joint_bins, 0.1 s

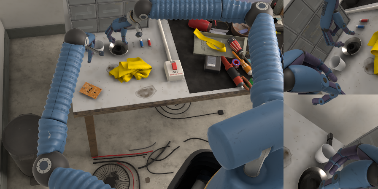R joints 98 66 -95 98 83 -49 10, 800 -428 83, 0 -1 -100, 90 43 -1, 46, tips 15 14 145, 23 74 141, 6 75 141, -8 32 68. L joints 89 7 -74 74 77 -65 -1, 823 -237 145, 0 0 -100, -41 91 0, 16, tips 16 -19 145, 15 -63 143, 6 -36 80, -9 -31 70. Torso joints 234. Camera 142 472 1370, 27 -47 -84, -82 -57 5

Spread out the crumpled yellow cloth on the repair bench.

130 129 125 130 136 127 113 116 128 122 126 129 131 129 128 129 128 128 128 128 127 128 125 133 120 129 144 29 128 128 128 128 128 128 128 128 128 128 128 128 128
